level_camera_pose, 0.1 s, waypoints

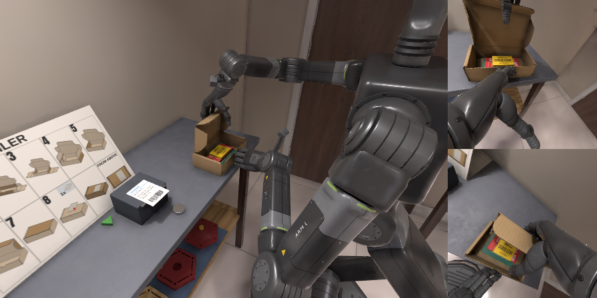R -19 408 802, 23 96 -13, -84 26 48, 83, tips 15 -2 124, 21 96 125, 4 96 125, -12 96 122, -28 96 106. L 147 533 741, 38 67 64, 86 0 -51, 96, tips 15 36 106, 21 -129 107, 4 -130 109, -13 -131 104, -30 -124 85. Base. Camera 1364, 1 55 84, 100 -1 0
R495602451523596487416526548083t500500500i500500500m500500500r500500500l500500500 L537633435538567564586500449096t500500500i500500500m500500500r500500500l500500500 B500500500

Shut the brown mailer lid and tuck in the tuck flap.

R496602450523596487416526548082i500498501m500498501 L534633436539567564586500448096m500499498l500500499
